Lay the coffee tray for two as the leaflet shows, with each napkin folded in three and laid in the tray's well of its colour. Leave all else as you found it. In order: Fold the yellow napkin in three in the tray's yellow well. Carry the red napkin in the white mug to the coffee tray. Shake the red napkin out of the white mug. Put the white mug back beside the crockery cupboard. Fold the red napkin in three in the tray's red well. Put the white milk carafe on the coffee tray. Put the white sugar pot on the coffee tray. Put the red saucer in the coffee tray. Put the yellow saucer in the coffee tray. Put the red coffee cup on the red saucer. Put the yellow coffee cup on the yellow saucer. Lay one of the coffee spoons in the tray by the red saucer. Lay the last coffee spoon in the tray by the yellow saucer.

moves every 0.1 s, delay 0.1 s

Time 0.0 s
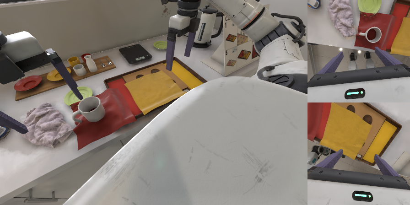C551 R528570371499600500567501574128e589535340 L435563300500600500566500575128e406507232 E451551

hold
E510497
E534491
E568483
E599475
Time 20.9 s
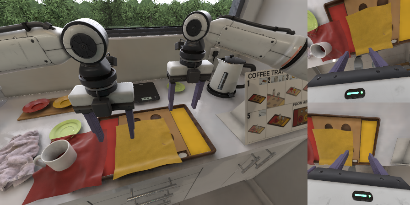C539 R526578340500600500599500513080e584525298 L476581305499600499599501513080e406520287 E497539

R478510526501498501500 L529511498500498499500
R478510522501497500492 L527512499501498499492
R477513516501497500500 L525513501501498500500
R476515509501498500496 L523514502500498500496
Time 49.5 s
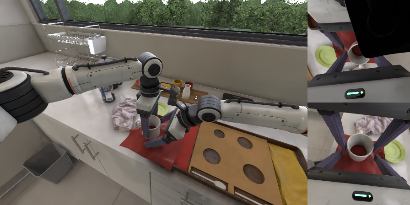C538 R499610336440576526540500592128e609551292 L497603337500600500469500405092e431537300 E497539

hold
L500500500500500500494
hold
L500500500500500500494
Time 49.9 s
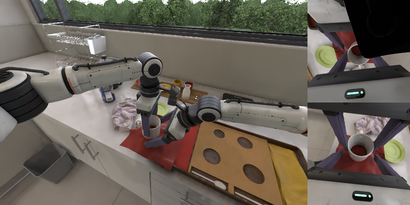C538 R499610336440576526540500592128e609551292 L497603337500600500469500405080e431537300 E497539

hold
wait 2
L500500501500500500494
hold
hold
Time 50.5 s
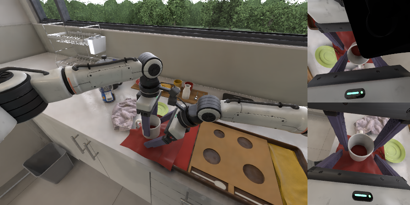C538 R499610336440576526540500592128e609551292 L497603337500600500469500405078e431537300 E497539

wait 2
R500503500
R500508500
R500511500
R500512500
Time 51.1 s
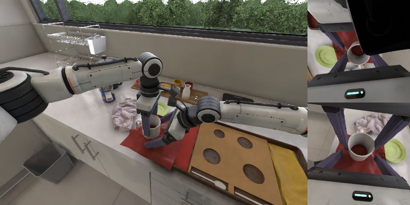C538 R499612336440576526540500592128e609553292 L497603337500600500469500405078e431537300 E497539

R500510500
R500507500
R500504500
R501505500
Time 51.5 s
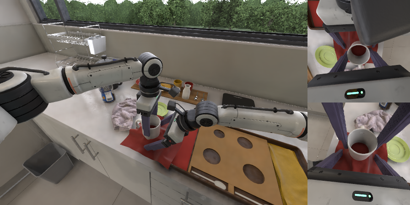C538 R499615336440575526540500592128e608554291 L497603337500600500469500405078e431537300 E497539

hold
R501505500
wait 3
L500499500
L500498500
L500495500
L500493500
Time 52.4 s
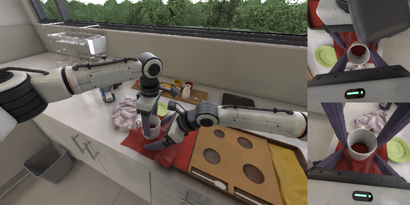C538 R499615337439575526540501592128e608554291 L497603337500600500469500405078e431536300 E497539

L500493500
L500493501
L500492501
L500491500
